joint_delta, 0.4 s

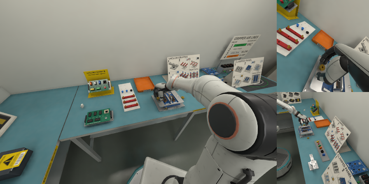R joints -13 10 112 21 29 -49, 621 194 77, 0 0 -100, 85 53 0, 47, tips 21 32 176, 33 101 178, 9 101 178, -14 57 94, -30 56 84. Torso joints 473. Base. Head 18 42. Camera 21 183 667, 70 23 -67, 31 -95 0

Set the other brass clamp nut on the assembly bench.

R502502498500499498497t500503500i500498500m500497500r500500500l500500500 B500500500
